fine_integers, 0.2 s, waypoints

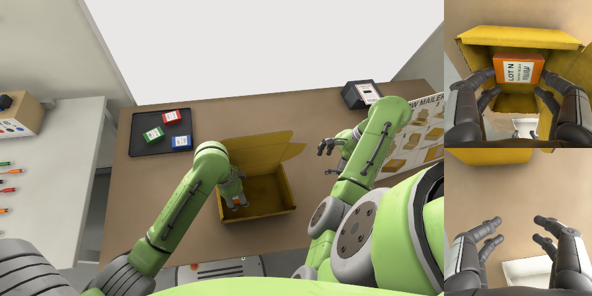R 370 -412 849, 0 17 -99, 100 1 0, 53, tips 18 -34 147, 18 35 146, -18 35 146, -18 -35 147. L 317 -92 828, 1 -31 -95, 100 5 -1, 71, tips 18 43 147, 18 -44 147, -18 -39 147, -18 38 146. Base. Camera 97 -10 1509, 49 -7 -87, -13 -99 0
37009,-41241,84912,-21227,-21403,-1836,5316,1810,-3442,14681,1842,3473,14635,-1842,3459,14647,-1842,-3469,14675,31682,-9163,82839,19990,21076,-3233,7143,1797,4331,14677,1842,-4413,14699,-1842,-3875,14657,-1842,3805,14645,0,0,0

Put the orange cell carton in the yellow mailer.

37026,-41245,84901,-21225,-21403,-1830,5283,1810,-3493,14665,1842,3505,14627,-1842,3459,14639,-1842,-3511,14665,31813,-8834,79182,20403,21252,-2837,5625,1800,3860,14655,1842,-3809,14692,-1842,-3815,14653,-1842,3764,14637,-19,-6,0
